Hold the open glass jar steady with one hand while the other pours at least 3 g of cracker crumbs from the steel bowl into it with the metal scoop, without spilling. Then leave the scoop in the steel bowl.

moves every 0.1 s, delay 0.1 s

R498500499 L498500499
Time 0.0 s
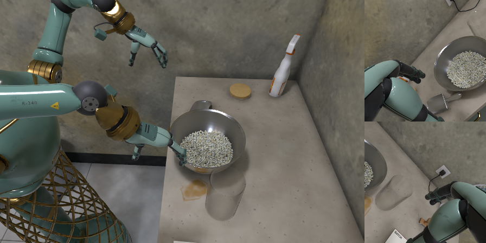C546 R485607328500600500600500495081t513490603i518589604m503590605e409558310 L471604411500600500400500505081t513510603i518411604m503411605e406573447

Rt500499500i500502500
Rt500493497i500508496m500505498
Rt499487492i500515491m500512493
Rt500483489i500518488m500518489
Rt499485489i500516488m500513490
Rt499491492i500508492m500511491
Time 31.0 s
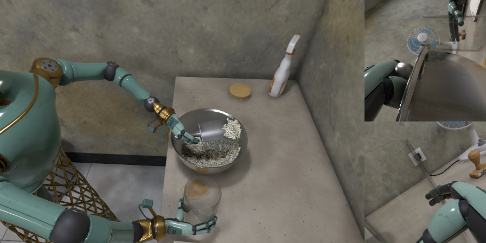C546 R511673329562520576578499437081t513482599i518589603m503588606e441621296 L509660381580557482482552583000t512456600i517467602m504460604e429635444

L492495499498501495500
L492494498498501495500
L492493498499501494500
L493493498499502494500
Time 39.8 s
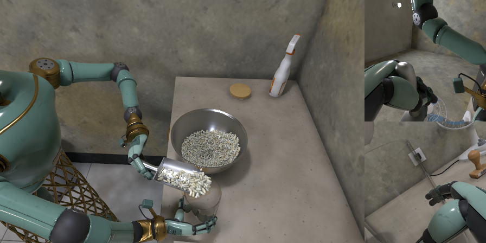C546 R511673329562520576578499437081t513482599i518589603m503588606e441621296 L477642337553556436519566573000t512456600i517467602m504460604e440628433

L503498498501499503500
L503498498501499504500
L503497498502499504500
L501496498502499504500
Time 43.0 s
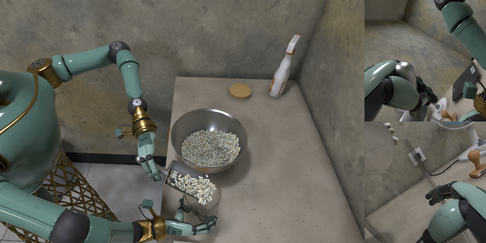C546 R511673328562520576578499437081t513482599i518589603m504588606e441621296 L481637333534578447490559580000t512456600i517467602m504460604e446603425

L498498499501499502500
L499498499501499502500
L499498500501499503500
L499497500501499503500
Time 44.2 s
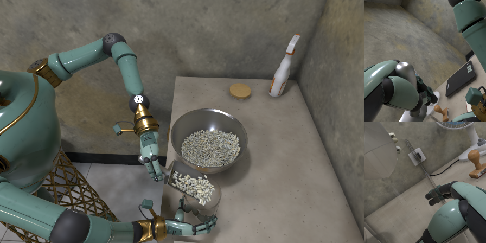C546 R511673328562520576578499437081t513482599i518589603m504588606e441621296 L482635332524584452478553582000t512456600i517467602m504460604e445594420

L500497498500498504500
L500497499500498504500
L500497499501498504500
L500497498501498503500
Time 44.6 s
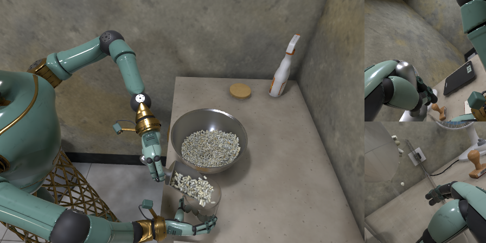C546 R511673328562520576578500437081t513482599i518589603m504588606e441621296 L483634331519586453472551582000t512456600i517467602m504460604e445590417

L500497498501498503500
L500497498501498504500
L501497498501498504500i497517488
L501496498501498504500
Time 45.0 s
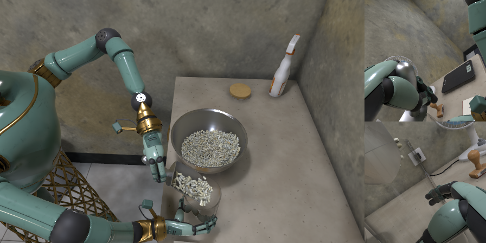C546 R511673328562520576578500437081t513482599i518589603m504588606e441621296 L483633330515588455467547581000t512456600i517467602m504460604e444587413

L501496499500498504500
Rt499506502m499488501 L501497499500498503500
L502497499501498503500
L502497499501498504500
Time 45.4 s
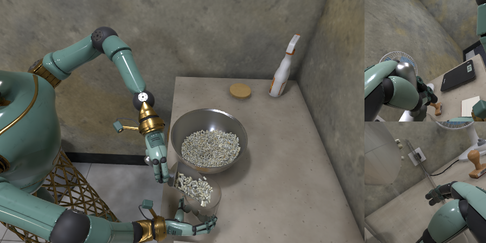C546 R511673328562520576578499437081t513482599i518589603m504588606e441621296 L485631329511589456461545581000t512456600i517467602m504460604e443584410

L502497498500497504500
L501497498500497503500
L501497499501498503500e498497486
L502497500500498504500
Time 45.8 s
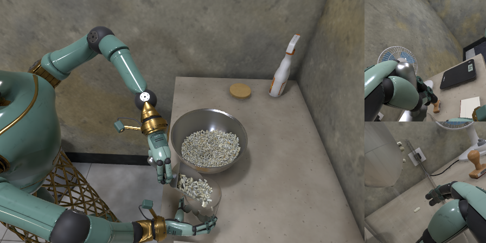C546 R511673328562520576578499437081t513482599i518589603m503588606e441621296 L486630328507590457456541580000t512456600i517467602m504460604e442582406

L501497499500497504500
L501498499500497503500
L502498499500498503500
L503499499501498504500
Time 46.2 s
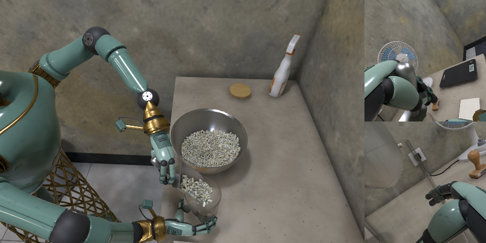C546 R511673328562520576578499437081t513482599i518589603m503588606e441621296 L488629327503590457450538578000t512456600i517467602m504460604e440580402

L502498499500497504500
L501497499500497503500
L501497500500498502500
L500498500500498502500
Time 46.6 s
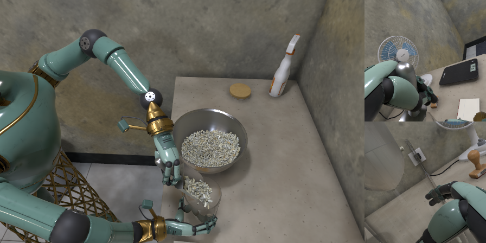C546 R511673328562520576578499437081t513482599i518589603m503588606e441621296 L489629326499591458445535576000t512456600i517467602m504460604e440580398

L499499500500498502500
L499499501500498501500
L500499501500499501500
hold
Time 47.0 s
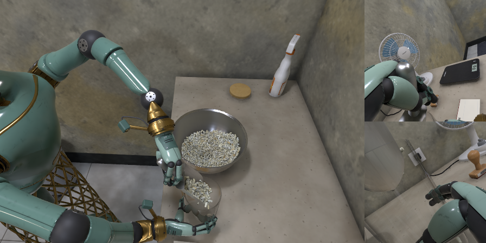C546 R511673328562520576578499437081t513482599i518589603m503588606e441621296 L490628325498591458442533575000t512456600i517467602m504460604e439579396

hold
L498499502500499500500
hold
hold
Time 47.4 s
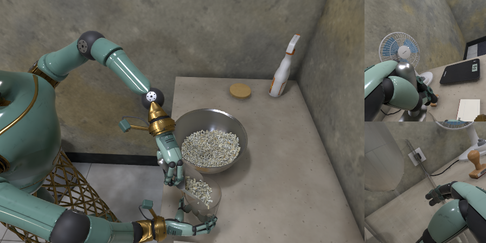C546 R511673328562520576578499437081t513482599i518589603m503588606e441621296 L490628325497591458442533574000t512456600i517467602m504460604e439580395

hold
hold
hold
L497500502
L497500503
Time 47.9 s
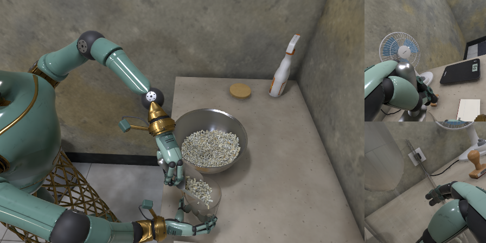C546 R511673328562520576578499437081t513482599i518589603m503588606e441621296 L490628325497591458442533574000t512456600i517467602m504460604e439580395

hold
hold
hold
hold
Le506508504
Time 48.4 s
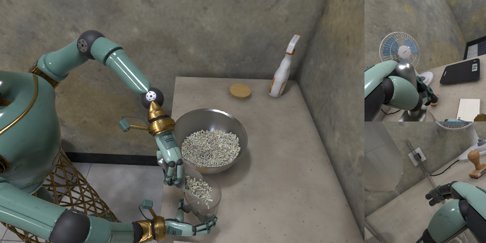C546 R511673328562520576578499437081t513482599i518589603m503588606e441621296 L490628325497591458442533574000t512456600i517467602m504460604e439579396

Le509511508
Le509512508
Le509513507
Le508513506
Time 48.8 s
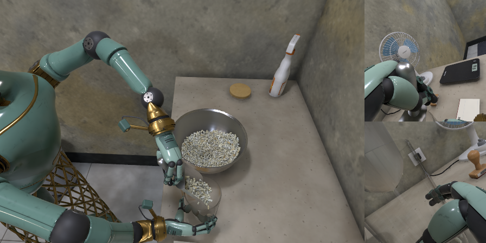C546 R511673328562520576578499437081t513482599i518589603m503588606e441621296 L490628325497591458442533575000t512456600i517467602m504460604e441582399

Le508513505
Le508513505
Rt498506502m501489500 Le508514504
Le508516505
